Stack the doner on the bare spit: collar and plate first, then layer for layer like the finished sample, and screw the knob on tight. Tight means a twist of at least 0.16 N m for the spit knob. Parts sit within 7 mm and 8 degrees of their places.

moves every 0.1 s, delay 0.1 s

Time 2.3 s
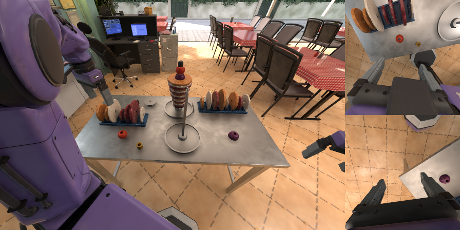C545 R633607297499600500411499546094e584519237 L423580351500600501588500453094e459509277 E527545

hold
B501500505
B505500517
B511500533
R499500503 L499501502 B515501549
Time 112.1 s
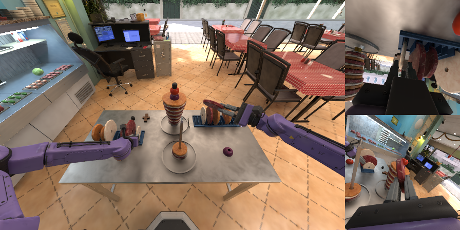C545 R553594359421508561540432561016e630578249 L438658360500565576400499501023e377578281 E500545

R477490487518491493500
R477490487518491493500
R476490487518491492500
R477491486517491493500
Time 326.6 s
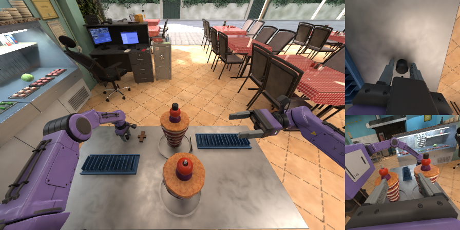C545 R556588324401517500500500600080e631584242 L414683375499600501529500596044e418575308 E500545

L499500500500500500495
L500500500
L500500500500500500495
hold
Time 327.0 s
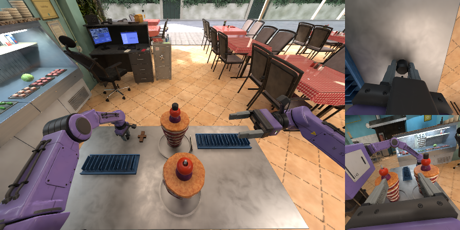C545 R556588324401517500500500600080e631584242 L413683375499600501529500596034e418575308 E500545

L500500500500500500495
hold
L500500500500500500495
L500500500500500500504
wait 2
L500499500
L500496500
L499489500
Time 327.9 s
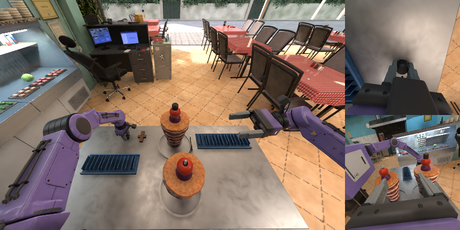C545 R556588324401517500500500600080e631584242 L414683375499600501529500596030e418575308 E500545

L499481499
L501472498
L504466495
L509462491499501500500
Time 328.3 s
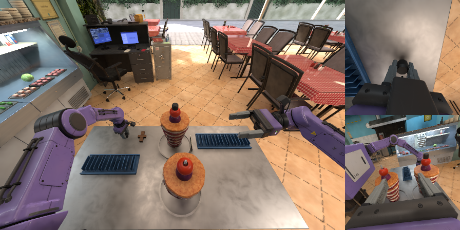C545 R556588324401517500500500600080e631583242 L414675374499600501529499596030e417569308 E500545

L515459485499502500500e499458488
L521457480499503500500
L524455477500503500500
L526454474499504500500
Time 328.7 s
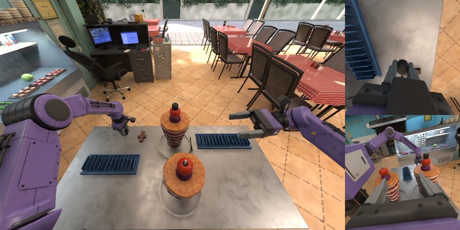C545 R556588324401517500500500600080e631583242 L420660369499600501531499595030e417554303 E500545

L526454473499504500500
L527454473499504500500
L527454474499504500500
L527454475499504500500e506466471
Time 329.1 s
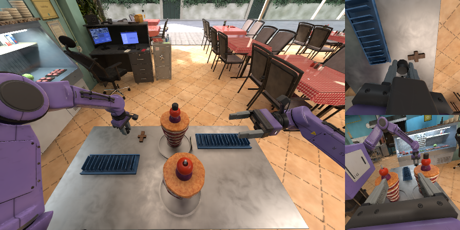C545 R556588324401517500500500600080e631583242 L429643359499600502536499593030e420536294 E500545

L527454475499504500500
L527454475499504500500
L527454475499504500500
L528454475499504500500
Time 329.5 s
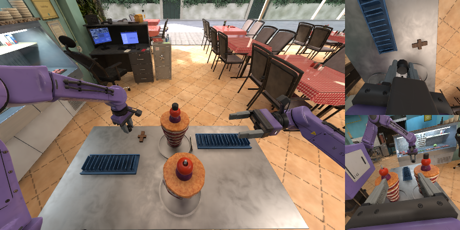C545 R556588324401517500500500600080e631583242 L439626350499600501541499591030e423523283 E500545

L528455475499504499500
L528455474499504499500e504482468
L528457473499503500500e504484469
L531463472499503500500
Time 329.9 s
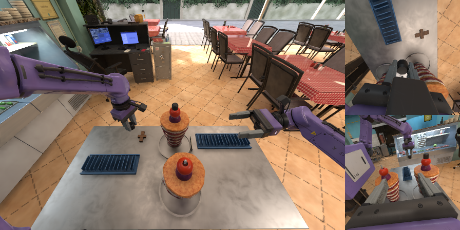C545 R556588324401516500500500600080e631583242 L449609340499600502545499589030e426515270 E500545

L534471470499503500500
L538479468e508491476
L541484466499502500500e496496484
L542487465e488499492
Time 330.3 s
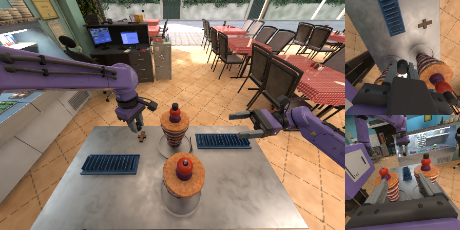C545 R556588324401517500500500600080e631583242 L462599329499600501547499588030e429510259 E500545

L542487466499502500500e488501497
R499500500 L543488468e495500499
L544488468499502499500e499501502
L545488467e498502507
